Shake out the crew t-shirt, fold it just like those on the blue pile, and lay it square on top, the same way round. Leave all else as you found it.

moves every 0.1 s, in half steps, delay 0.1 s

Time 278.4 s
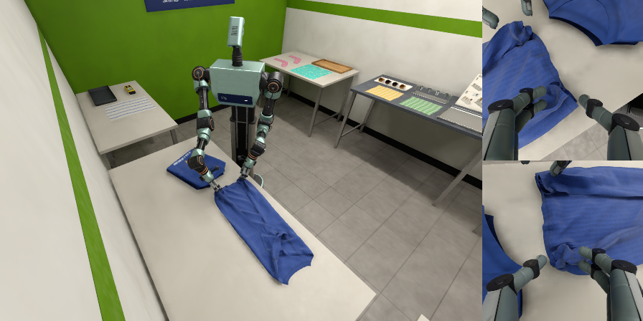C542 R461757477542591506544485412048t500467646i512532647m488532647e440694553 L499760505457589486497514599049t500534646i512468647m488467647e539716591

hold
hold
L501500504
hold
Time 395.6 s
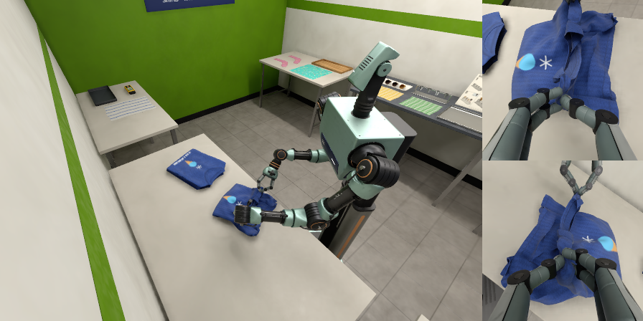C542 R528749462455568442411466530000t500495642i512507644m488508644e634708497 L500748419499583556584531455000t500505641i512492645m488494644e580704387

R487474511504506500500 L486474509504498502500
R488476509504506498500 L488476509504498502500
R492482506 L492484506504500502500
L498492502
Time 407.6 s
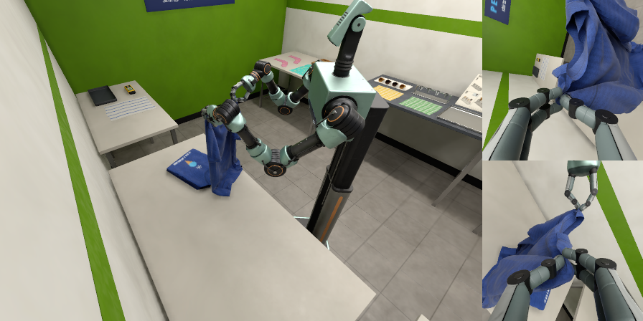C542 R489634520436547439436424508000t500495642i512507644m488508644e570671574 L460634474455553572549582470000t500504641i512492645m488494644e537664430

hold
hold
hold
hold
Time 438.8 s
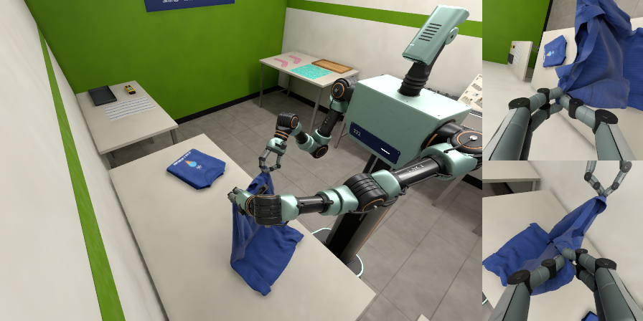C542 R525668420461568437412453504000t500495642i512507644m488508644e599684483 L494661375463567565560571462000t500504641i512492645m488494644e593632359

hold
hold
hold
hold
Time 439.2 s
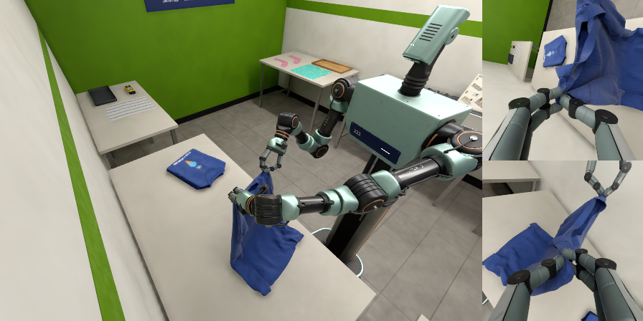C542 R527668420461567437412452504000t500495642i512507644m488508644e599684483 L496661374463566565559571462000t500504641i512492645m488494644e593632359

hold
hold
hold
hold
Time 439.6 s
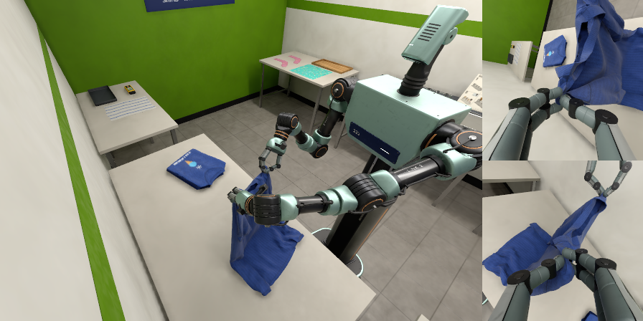C542 R526668420461567437412453504000t500495642i512507644m488508644e599684483 L495661375463566565559571462000t500504641i512492645m488494644e593632359

hold
R502502501 L504500502
R502512501e496512498 L504510502e498506499
R502526501e496528498 L504526502e498522499
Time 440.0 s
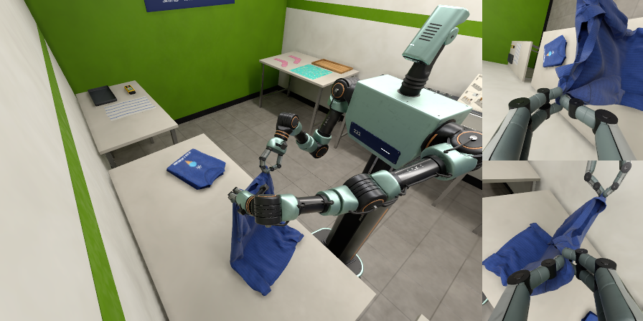C542 R526668420461567437412453504000t500495642i512507644m488508644e599685483 L495661374463566565559571462000t500504641i512492645m488494644e593633359

R502540501e498542499 L504542500e499536497
R503550499e504544502 L504550500e499540497
R503552499e506546501 L504550500e499540497
R504546500e501544498 L506546501e499540497
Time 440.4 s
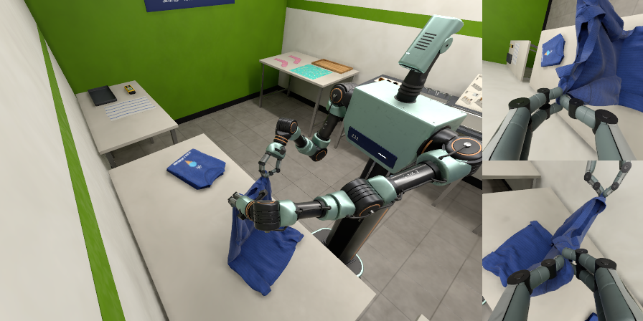C542 R526676420461568437412453504000t500495642i512507644m488508644e600692483 L495669374463566565559571462000t500504641i512492645m488494644e593639359

R504538502e496542498 L504538500e499536497
R504540502e496542498 L504540500e499536497
R502542501e496544498 L504542500e498536499
R502540501e495544497 L504540502e498538499
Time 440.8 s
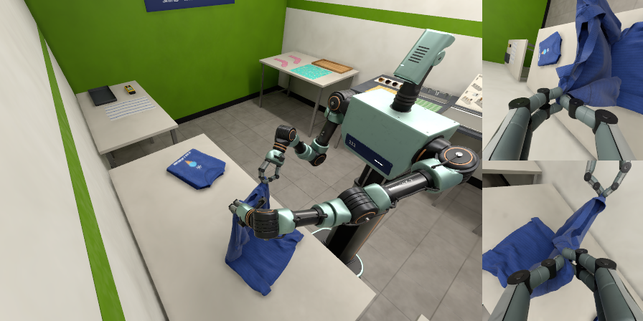C542 R526685420461567437412453504000t500495642i512507644m488508644e600701484 L495679374463566565559571462000t500504641i512492645m488494644e593649359

R503540499e496542498 L504538502e498538499
R504538500e495542497 L504536502e498536499
R504526500e487538494 L504526500e496532498
hold
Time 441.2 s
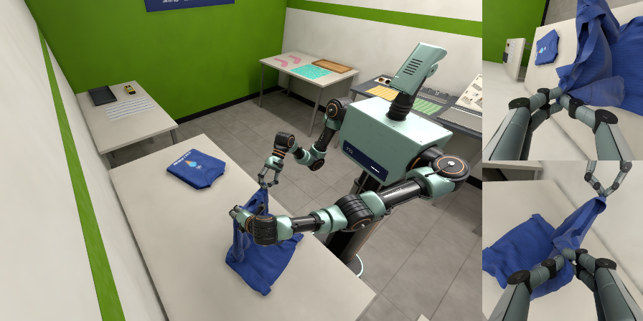C542 R526695420461568437412453504000t500495642i512507644m488508644e600712483 L495688375463566565560571462000t500504641i512492645m488494644e593659359

R502500501
hold
hold
hold
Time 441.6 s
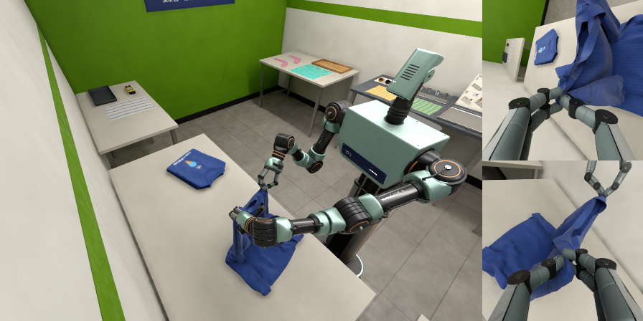C542 R526696420461567437412453504000t500495642i512507644m488508644e599712483 L495688374463566565559571462000t500504641i512492645m488494644e593660359

hold
B501499499
B507493496
B518482491
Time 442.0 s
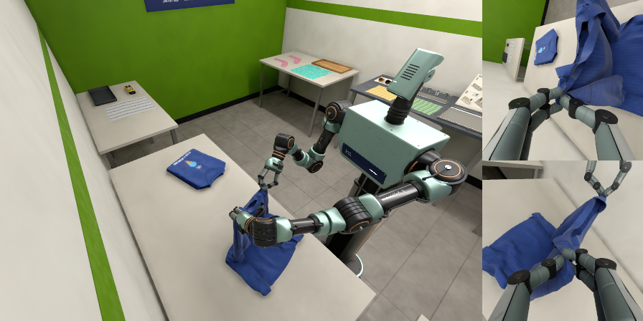C542 R526696420461568438412452504000t500495642i512507644m488508644e599712483 L495689375463566565559571462000t500504641i512492645m488494644e593660359

B528472486
B531469484
B527473485
B516484491
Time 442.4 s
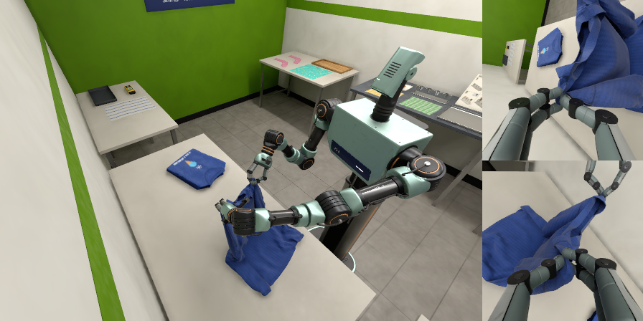C542 R510696430459568439412453507000t500495642i512507644m488508644e588712490 L478689386465566566558571460000t500504641i512492645m488494644e578659366

L519490497
hold
hold
hold
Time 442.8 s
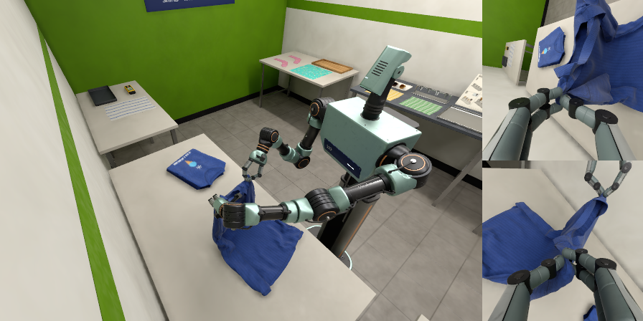C542 R510695432458567439413452508000t500495642i512507644m488508644e585712492 L476688388465566567557571459000t500504641i512492645m488494644e572661369

hold
hold
hold
hold
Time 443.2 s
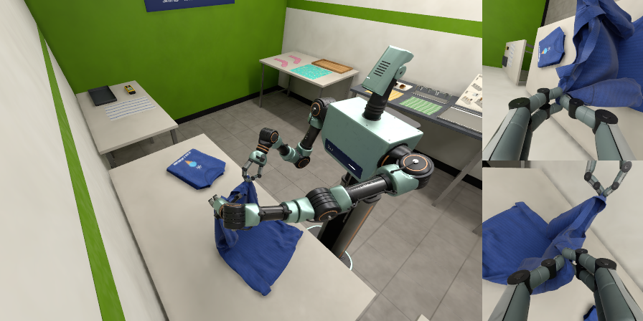C542 R507696433458568439412453508000t500495642i512507644m488508644e584712492 L473689390466567566558571459000t500504641i512492645m488494644e571660369

hold
hold
hold
R497502501 L499502502
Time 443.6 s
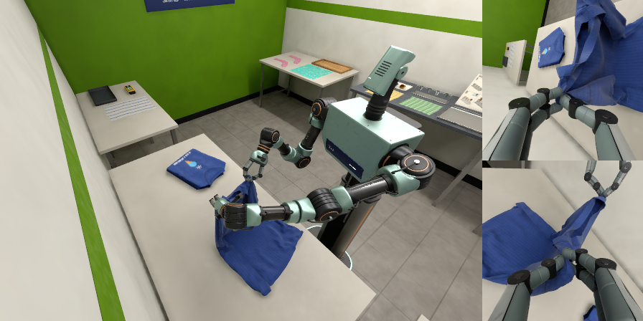C542 R508696433458567439412452508000t500495642i512507644m488508644e584712492 L475689389466566567557571459000t500504641i512492645m488494644e572660369

R499510502e496510498 L502510501e499504497
R504522502e496524498 L504522500e499520497
R504536500e498538499 L507538499e499536497
R503550499e504544500 L504548500e499540497
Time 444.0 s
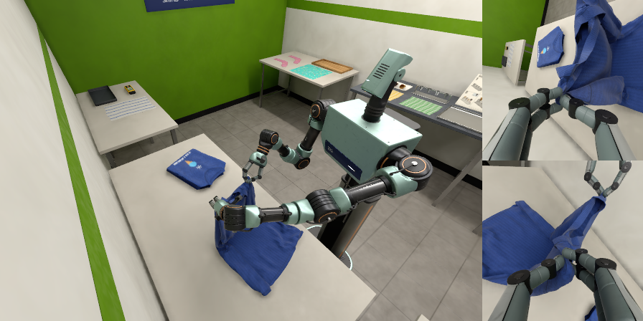C542 R508700433458568439412453508000t500495642i512507644m488508644e584717493 L475694389466566567557571459000t500504641i512492645m488494644e572665369

R503554499e506546500 L504552502e498540499
R502548501e503546499 L504546502e498540499
R502540501e496544498 L504540502e498540499
R504540502e496544498 L504540500e498538499
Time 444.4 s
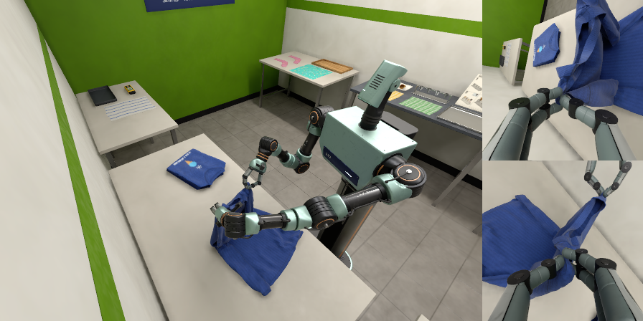C542 R508710433458567439412453508000t500495642i512507644m488508644e585724493 L474703389466566567558571459000t500504641i512492645m488494644e572672369

R504542500e498544499 L504542500e498538499
R503542499e496544498 L504542500e498538499
R502540501e496544498 L504540500e498538499
R502536501e494542498 L504536500e498536499
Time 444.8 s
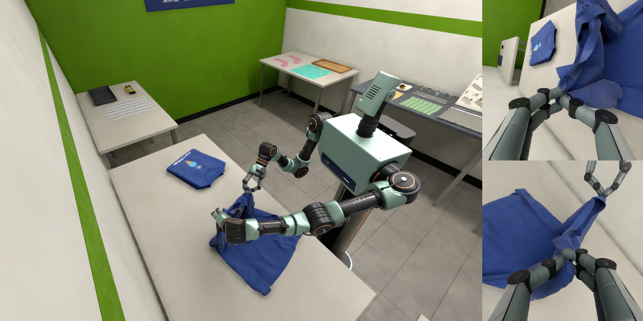C542 R508720433458567439412453508000t500495642i512507644m488508644e585735493 L475713389466566567557571459000t500504641i512492645m488494644e572683369

R502528501e489540495 L504526502e496534498
Re489524495 L504512502
hold
hold
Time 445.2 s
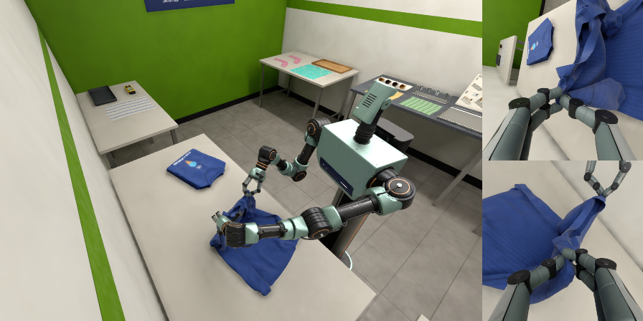C542 R508724433458567439412452508000t500495642i512507644m488508644e584740493 L474717389466566567557571459000t500504641i512492645m488494644e572689369

hold
hold
hold
B501499500
B507494497
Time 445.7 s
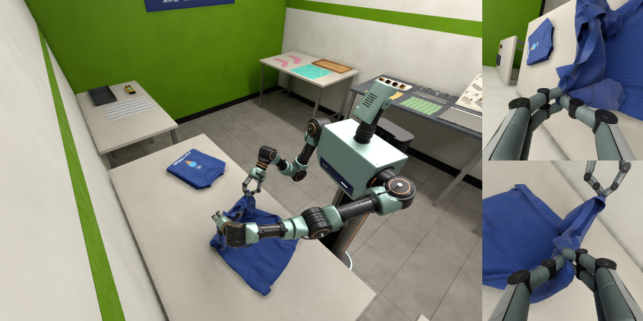C542 R508724433458567439412453508000t500495642i512507644m488508644e583740493 L475717389466566567557571459000t500504641i512492645m488494644e572688369

B518485491
B529476485
B534471483
B531473484
